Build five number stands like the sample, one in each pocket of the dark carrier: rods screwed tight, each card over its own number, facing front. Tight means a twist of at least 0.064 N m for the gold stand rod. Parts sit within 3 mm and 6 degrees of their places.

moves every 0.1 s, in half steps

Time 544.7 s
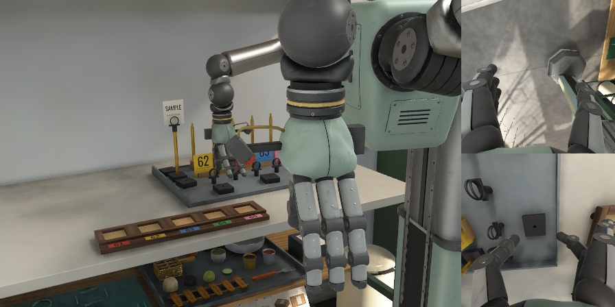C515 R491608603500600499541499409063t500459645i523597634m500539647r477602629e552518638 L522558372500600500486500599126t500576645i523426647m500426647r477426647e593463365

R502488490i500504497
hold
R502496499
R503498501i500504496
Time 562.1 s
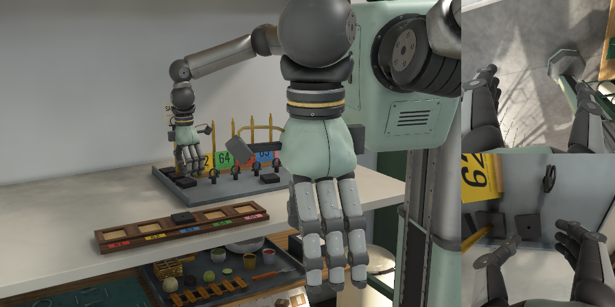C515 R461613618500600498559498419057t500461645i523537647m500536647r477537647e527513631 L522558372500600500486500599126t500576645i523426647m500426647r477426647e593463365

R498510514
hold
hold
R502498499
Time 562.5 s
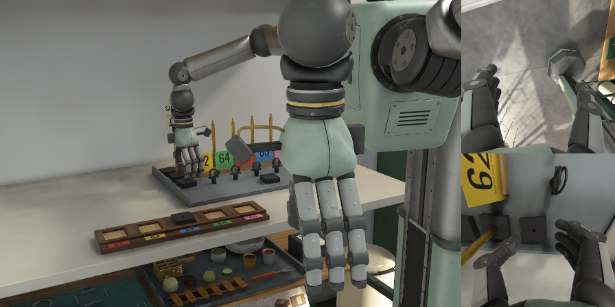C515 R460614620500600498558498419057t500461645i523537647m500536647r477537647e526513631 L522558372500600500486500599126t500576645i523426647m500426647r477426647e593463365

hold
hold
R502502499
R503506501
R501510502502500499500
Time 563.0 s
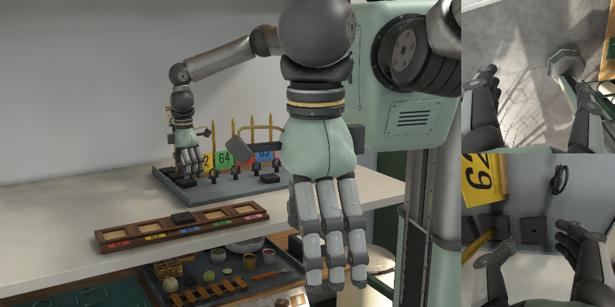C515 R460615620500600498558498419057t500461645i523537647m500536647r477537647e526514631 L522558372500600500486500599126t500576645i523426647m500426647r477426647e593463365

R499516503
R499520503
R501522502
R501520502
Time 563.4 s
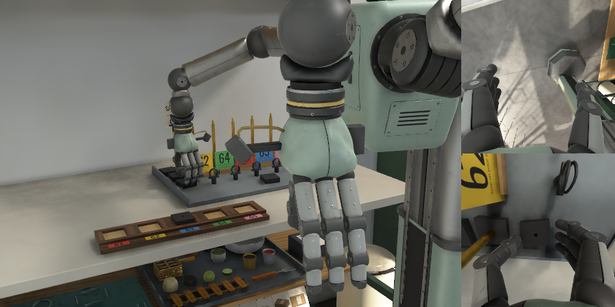C515 R459619620501600499558499419057t500461645i523537647m500536647r477537647e524514630 L522558372500600500486500599126t500576645i523426647m500426647r477426647e593463365

R503518501
R502514499
R501508497
hold
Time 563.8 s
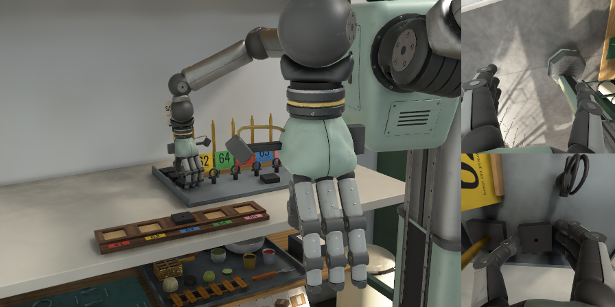C515 R460623620501600499558499419058t500461645i523537647m500536647r477537647e523515629 L522558372500600500486500599126t500576645i523426647m500426647r477426647e593463365

R502500499
R502498499500498500500
hold
R502498499500500500500
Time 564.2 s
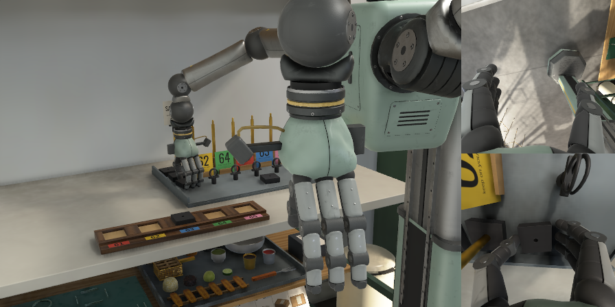C515 R459623620501600499559499419058t500461645i523537647m500536647r477537647e523515629 L522558372500600500486500599126t500576645i523426647m500426647r477426647e593463365

hold
Rt500502500i500498500m500498500r500498500
Rt500505500i500495500m500495500r500495500
Rr500491500
Rt500499500i500495500m500495500r500495500
R502498499t500498500i500495500m500495500r500495500
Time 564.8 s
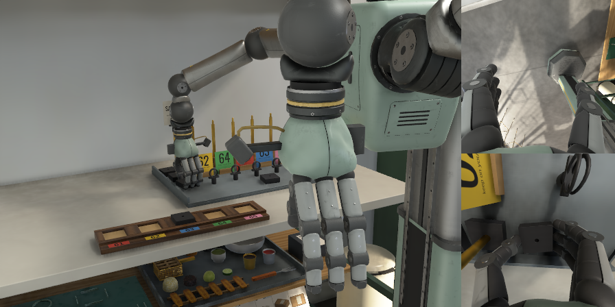C515 R459623620501600499559499419051t500463645i523531647m500531647r477531647e523515629 L522558372500600500486500599126t500576645i523426647m500426647r477426647e593463365

Ri500495500m500495500r500499500
Rt500504500i500499500m500499500r500499500
Rt500511499i500497499m500497499r500496499
Rt500516497i500495498m500494498r500493498
Rt500516496i500493498m500493498r500492498
Rt500516496i500491498m500491498r500491498
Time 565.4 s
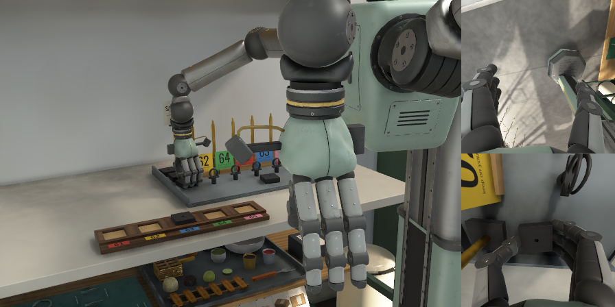C515 R459623620501600499559499419047t500465645i523529646m500529646r477529646e523515629 L522558372500600500486500599126t500576645i523426647m500426647r477426647e593463365

Rt500516497
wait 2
R502496499
R502494499
R504490498
R504486498
R504482498
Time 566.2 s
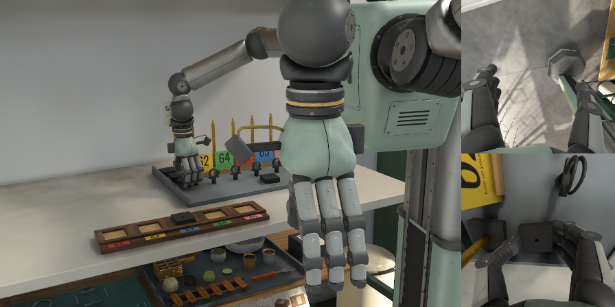C515 R460622620501600499559499419047t500465645i523529646m500529646r477529646e523515630 L522558372500600500486500599126t500576645i523426647m500426647r477426647e593463365

R501482497
R502478495
R506478493
R508480488
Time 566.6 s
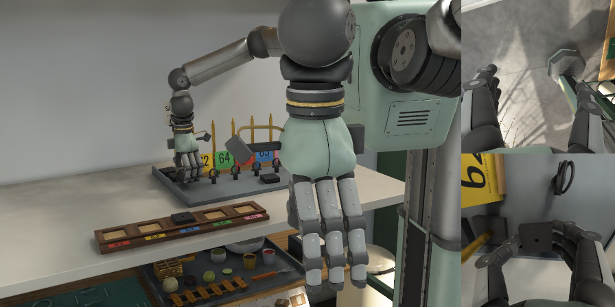C515 R460618619501600499559499419047t500465645i523529646m500529646r477529646e524514630 L522558372500600500486500599126t500576645i523426647m500426647r477426647e593463365

R510486483500502500500
R511490480
R512492477500502500500
R512494473
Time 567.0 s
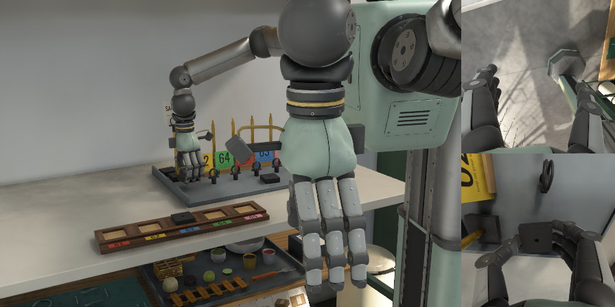C515 R462617615501600499558499418047t500465645i523529646m500529646r477529646e526514631 L522558372500600500486500599126t500576645i523426647m500426647r477426647e593463365

R514496472500504500500
R517496473
R516496476498502501500
R514496476498502501500
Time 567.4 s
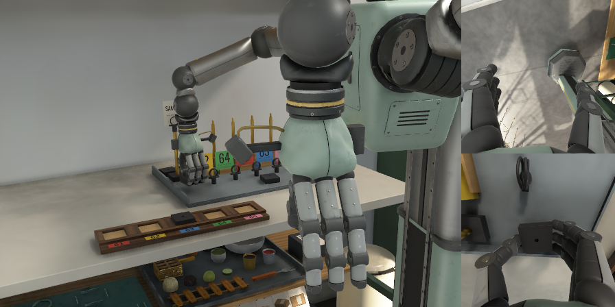C515 R465617609501600498556498417047t500465645i523529646m500529646r477529646e527514631 L522558372500600500486500599126t500576645i523426647m500426647r477426647e593463365

R513496475500502500500
R513496475500502500500
R513496475
R515496474500504500500
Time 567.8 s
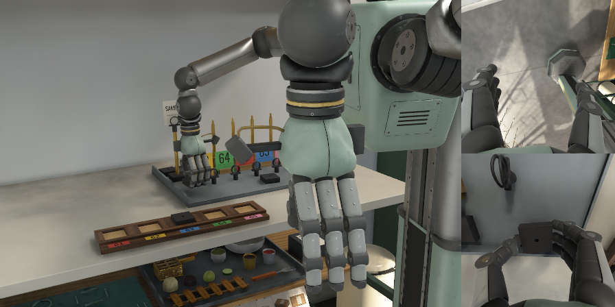C515 R467617604501600499555498416047t500465645i523529646m500529646r477529646e527515631 L522558372500600500486500599126t500576645i523426647m500426647r477426647e593463365

R515494474
R514494476500502500500
R514496476500502500500
R512498477
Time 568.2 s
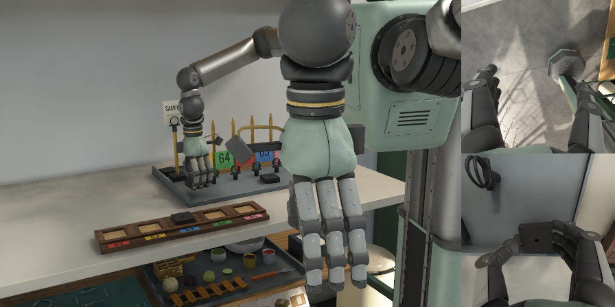C515 R470617599501600499553498415047t500465645i523529646m500529646r477529646e527515631 L522558372500600500486500599126t500576645i523426647m500426647r477426647e593463365

R511496475500502500500
R513496475e493494499
R513494475500502500500
R513494475500504500500
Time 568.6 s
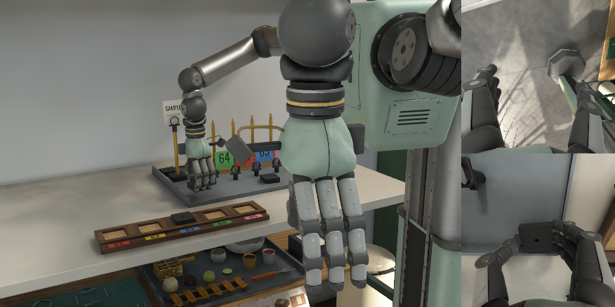C515 R472616593501600499551498414047t500465645i523529646m500529646r477529646e526514631 L522558372500600500486500599126t500576645i523426647m500426647r477426647e593463365

R512496477
R511496475
R513496475500502500500
R513496475
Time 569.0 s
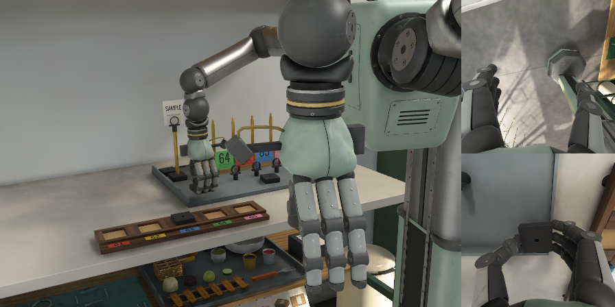C515 R474616588501600499550498413047t500465645i523529646m500529646r477529646e525514630 L522558372500600500486500599126t500576645i523426647m500426647r477426647e593463365

R511498475500504500500
R511498475
R513498475
R514496476498502501500
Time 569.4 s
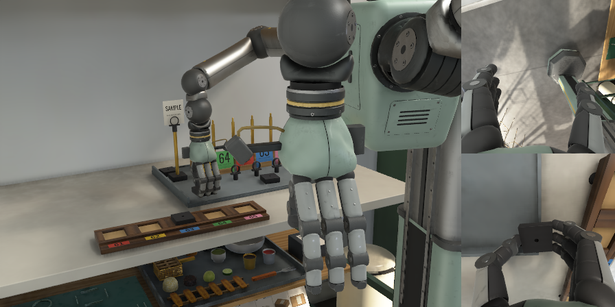C515 R476617583501600499548498412047t500465645i523529646m500529646r477529646e523514630 L522558372500600500486500599126t500576645i523426647m500426647r477426647e593463365

R514494476
R512494477500504500500e486494493 Le498500501
R513496475
R512496477
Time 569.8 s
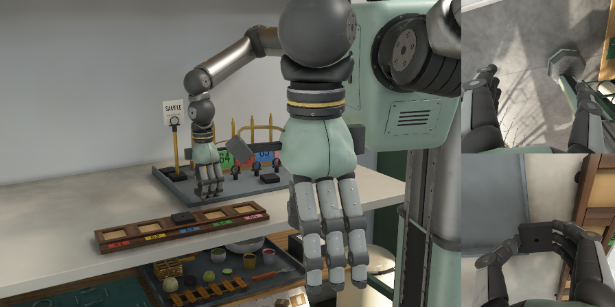C515 R478616578501600499546498411047t500465645i523529646m500529646r477529646e521514629 L522558372500600500486500599126t500576645i523426647m500426647r477426647e593463365

R513498479500502500500
R510496483
R508496483
R506496489
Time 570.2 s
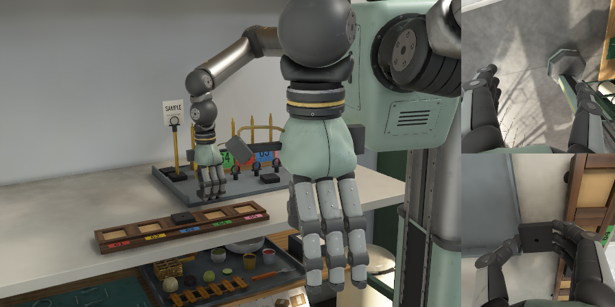C515 R480616574501600499546498411047t500465645i523529646m500529646r477529646e520514628 L522558372500600500486500599126t500576645i523426647m500426647r477426647e593463365

R505496491500502500500
R504496494
R505496496
hold
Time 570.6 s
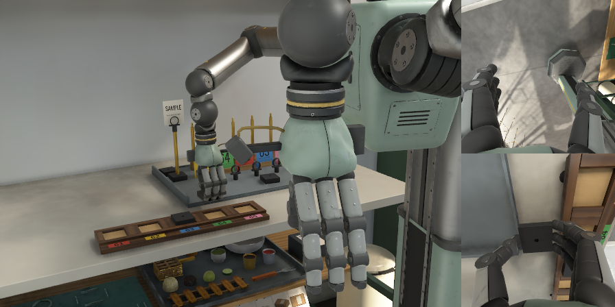C515 R480616573501600499545498411047t500465645i523529646m500529646r477529646e519514627 L522559372500600500486500599126t500576645i523426647m500426647r477426647e593463365

hold
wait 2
R499498498
R497496497
R496496495501502502500
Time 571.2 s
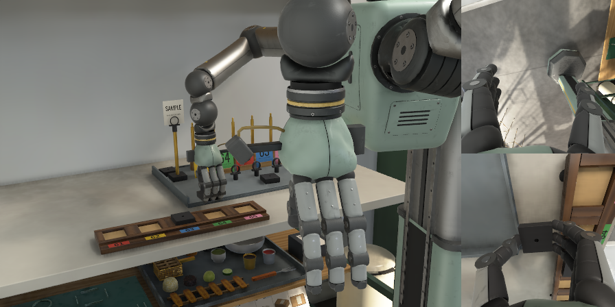C515 R480616572501600499545498411047t500465645i523529646m500529646r477529646e518514627 L522558372500600500486500599126t500576645i523426647m500426647r477426647e593463365

R492496492
R489496490
R488494488500502500500
R487492486
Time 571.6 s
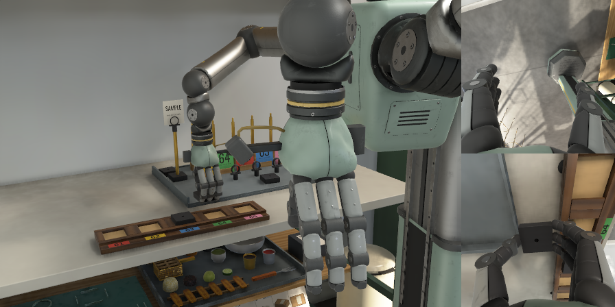C515 R477616570500600499544499410047t500465645i523529646m500529646r477529646e515514625 L522559372500600500486500599126t500576645i523426647m500426647r477426647e593463365

R482492484500502500500
R479492483e471490480 Le498500501
R479494481502502499500
R479494481503504501500
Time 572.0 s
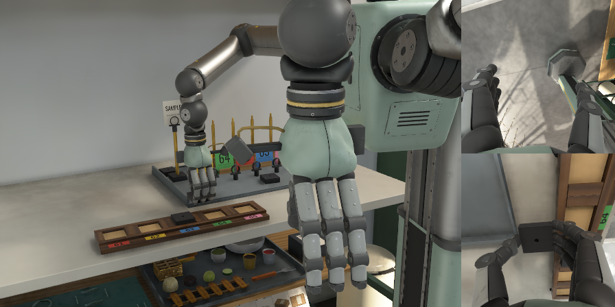C515 R473615567501600499542499409047t500465645i523529646m500529646r477529646e510512621 L522559372500600500486500599126t500576645i523426647m500426647r477426647e593463365

R479494481501504502500
R479494481
R480494480500502500500
R480496480
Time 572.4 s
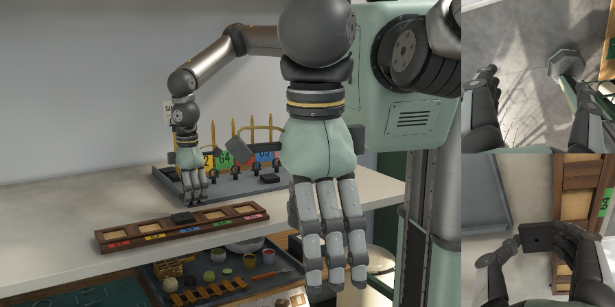C515 R468615562501600500540500408047t500465645i523529646m500529646r477529646e504512617 L522558372500600500486500599126t500576645i523426647m500426647r477426647e593463365

R480496478
R478496479
R480496478
R480496478
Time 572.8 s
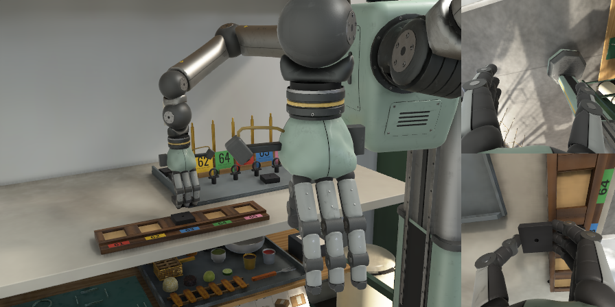C515 R463615558501600500540500408047t500465645i523529646m500529646r477529646e499512612 L522559372500600500486500599126t500576645i523426647m500426647r477426647e593463365

R481496478
R482496479
R480496480
R480496478e478492475
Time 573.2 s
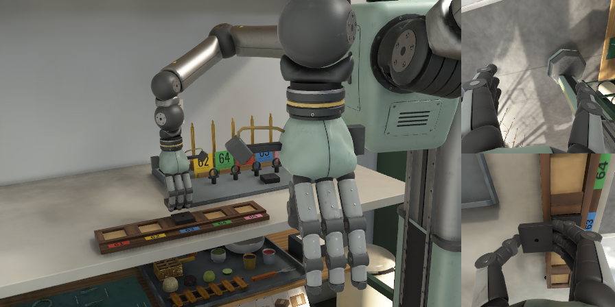C515 R458615553501600500540500408047t500465645i523529646m500529646r477529646e495512608 L522559372500600500486500599126t500576645i523426647m500426647r477426647e593463365

R481498478
R481496478t500516496i500492499
R481498478
R480496478
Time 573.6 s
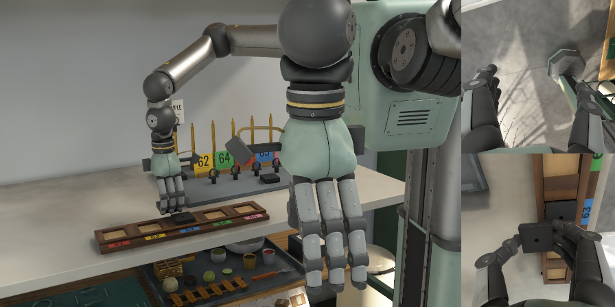C515 R453615548501600500540500408047t500465645i523529647m500529646r477529646e491511602 L522559372500600500486500599126t500576645i523426647m500426647r477426647e593463365

R480496480
R480496480
R480496480
R482496479
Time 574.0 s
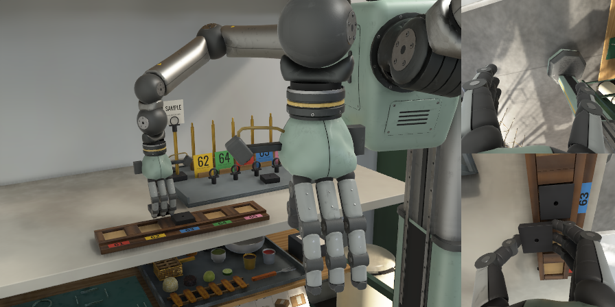C515 R449615543501600500540500408047t500465645i523529647m500529646r477529646e487511597 L522559372500600500486500599126t500576645i523426647m500426647r477426647e593463365

R484498479
R486500478
R488502477
R492502477
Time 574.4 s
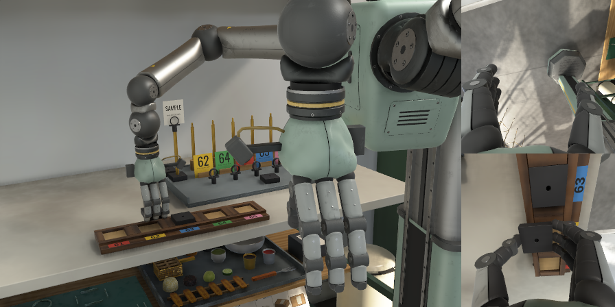C515 R445616538501600500540500408047t500465645i523529647m500529646r477529646e484512592 L522559372500600500486500599126t500576645i523426647m500426647r477426647e593463365

R497502477
R500502480
R501502482
R501502487
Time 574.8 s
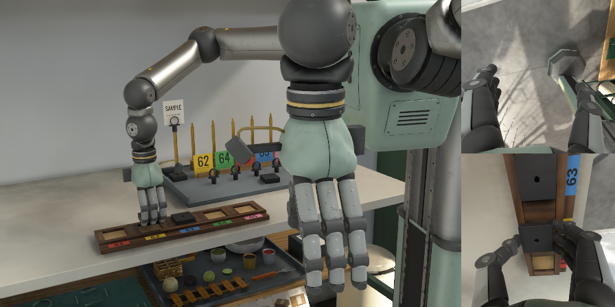C515 R444617534501600500540500408047t500465645i523529647m500529646r477529646e482513588 L522559372500600500486500599126t500576645i523426647m500426647r477426647e593463365

R500500491
R501500493
R502498495
hold
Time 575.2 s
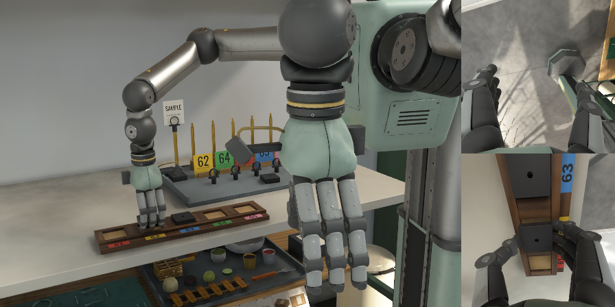C515 R444618532501600500540500408047t500465645i523529647m500529646r477529646e481514586 L522559372500600500486500599126t500576645i523426647m500426647r477426647e593463365

R503498501
R503498501
hold
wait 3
R502498504
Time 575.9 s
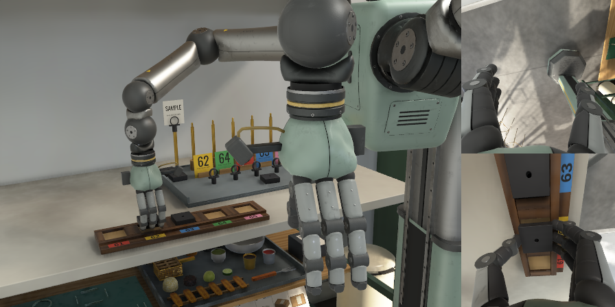C515 R444618531501600500540500408047t500465645i523529647m500529646r477529646e481514586 L522559372500600501486500599126t500576645i523426647m500426647r477426647e593463365

R502500505
R502504505497500499500
R503504503
R503504503
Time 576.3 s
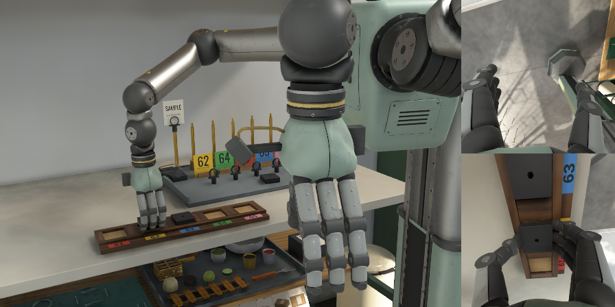C515 R444619532501600499540499408047t500465645i523529647m500529646r477529646e482515587 L522559372500600501486500599126t500576645i523426647m500426647r477426647e593463365

R503502501
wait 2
R501500502
hold
R501498502500500500500
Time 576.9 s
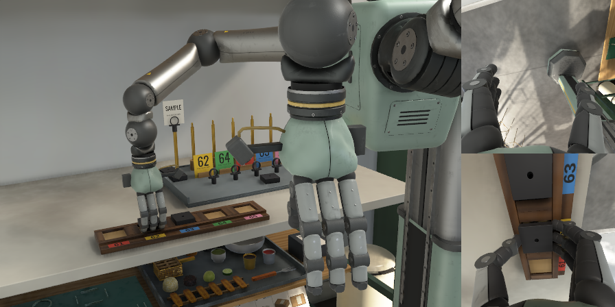C515 R444620532501600499540499408047t500465645i523529647m500529646r477529646e482515587 L522559372500600501486500599126t500576645i523426647m500426647r477426647e593463365

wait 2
R503500501t500508498i500496499m500496499r500496499
Rt500499500i500499500m500499500r500499500
Ri500501500m500501500r500501500
Rr500501500
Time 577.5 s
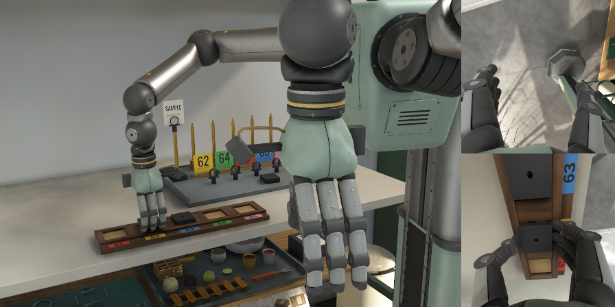C515 R444620532501600499540499408049t500463645i523530647m500530646r477530646e482515587 L522559372500600501486500599126t500576645i523426647m500426647r477426647e593463365

Rt500501500i500502500m500502500r500502500
Rt500499500i500502500
Rt500495500i500506500m500506500r500506500
Rt500494500i500509500m500509500r500509500
Rt500494500m500510500r500510500
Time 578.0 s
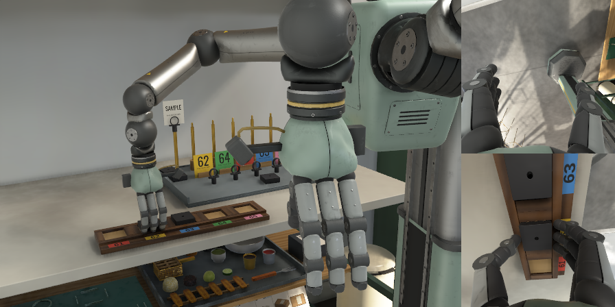C515 R444620532501600499540499408057t500460645i523535647m500535646r477535646e482515587 L522559372500600501486500599126t500576645i523426647m500426647r477426647e593463365

Rt500497500i500504500m500506500r500508500
Rt500501500i500502500
R501500502t500503500m500499500r500501500
Rr500497500
Rm500498500
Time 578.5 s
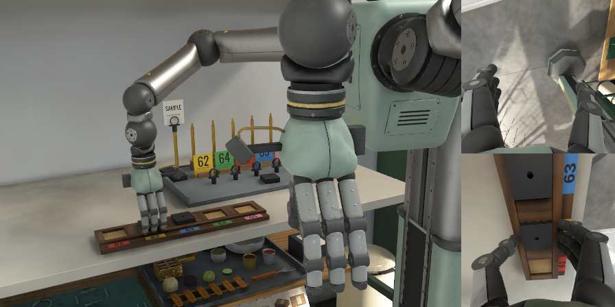C515 R444620532501600499540499408063t500459645i523539647m500540646r477541646e482515587 L522559372500600501486500599126t500576645i523426647m500426647r477426647e593463365

hold
R503498501
R501492502
R501482502i500499500e497484499
R501470502501498502500i500499500
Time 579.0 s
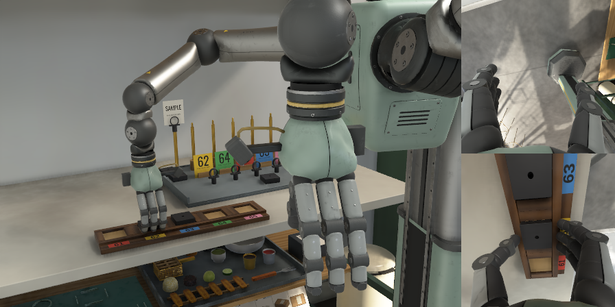C515 R444618532501600499540499408061t500460645i523539647m500539646r477539646e482514587 L522559372500600501486500599126t500576645i523426647m500426647r477426647e593463365

R503460503
R506454508501498502500
R514458522501492502500
R526468539501484502500
